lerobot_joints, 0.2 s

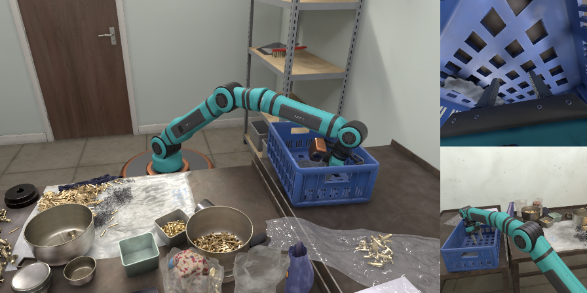R joints -40 44 52 -2 102 160, 780 593 802, -22 -23 -95, 86 -50 -7, 63. Camera 1737 -24 1511, -86 18 -47, 20 98 1
{"j1.pos": -40.0, "j2.pos": 44.5, "j3.pos": 51.5, "j4.pos": -2.3, "j5.pos": 102.2, "j6.pos": 159.6, "grip.pos": 57}

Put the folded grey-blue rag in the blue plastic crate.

{"j1.pos": -40.2, "j2.pos": 39.9, "j3.pos": 57.8, "j4.pos": -0.9, "j5.pos": 93.1, "j6.pos": 154.7, "grip.pos": 60}
